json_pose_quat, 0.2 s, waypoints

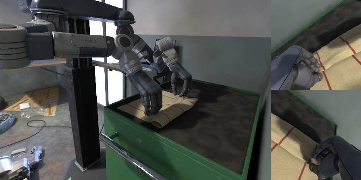R 506 -82 990, 1 9 -100, 100 0 1, 13, tips 15 32 124, 21 59 125, 4 61 125, -13 59 122, -28 61 110. L 507 135 990, 1 -9 -100, -100 0 -1, 13, tips 15 -33 125, 21 -60 125, 4 -61 125, -12 -61 121, -28 -63 110. Base. Camera 771 -475 1233, -61 71 -34, 75 66 3
{"right": {"position": [0.506, -0.082, 0.990], "rotation": [0.027, -0.708, -0.705, -0.033], "gripper": 0.013, "thumb": [0.015, 0.032, 0.124], "index": [0.021, 0.059, 0.125], "middle": [0.004, 0.061, 0.125], "ring": [-0.013, 0.059, 0.122], "little": [-0.028, 0.061, 0.110]}, "left": {"position": [0.507, 0.135, 0.990], "rotation": [0.027, 0.706, -0.707, 0.037], "gripper": 0.013, "thumb": [0.015, -0.033, 0.125], "index": [0.021, -0.060, 0.125], "middle": [0.004, -0.061, 0.125], "ring": [-0.012, -0.061, 0.121], "little": [-0.028, -0.063, 0.110]}, "base": [0.000, 0.000, 0.000]}

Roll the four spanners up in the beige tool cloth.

{"right": {"position": [0.498, -0.082, 0.999], "rotation": [0.025, -0.706, -0.707, -0.031], "gripper": 0.039, "thumb": [0.015, 0.019, 0.124], "index": [0.021, 0.075, 0.125], "middle": [0.004, 0.074, 0.125], "ring": [-0.013, 0.075, 0.122], "little": [-0.028, 0.077, 0.109]}, "left": {"position": [0.499, 0.135, 0.998], "rotation": [0.025, 0.705, -0.707, 0.041], "gripper": 0.037, "thumb": [0.015, -0.020, 0.125], "index": [0.021, -0.076, 0.125], "middle": [0.004, -0.074, 0.126], "ring": [-0.012, -0.071, 0.121], "little": [-0.027, -0.074, 0.110]}, "base": [0.000, -0.001, -0.001]}
